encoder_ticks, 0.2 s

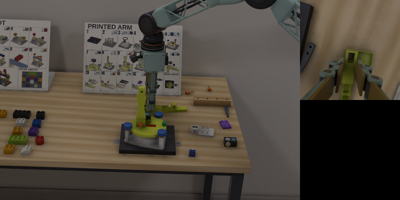R joints 37 56 67 0 57 134, 814 -586 843, 0 0 -100, 16 -99 0, 26. Torso joints 42. Base. Camera 836 1162 1813, -1 -88 -48, -100 -1 4
2467,2681,2816,2051,2697,3568,26,42,0,0,2048

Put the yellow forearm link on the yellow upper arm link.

2467,2670,2810,2051,2713,3568,12,42,0,0,2048
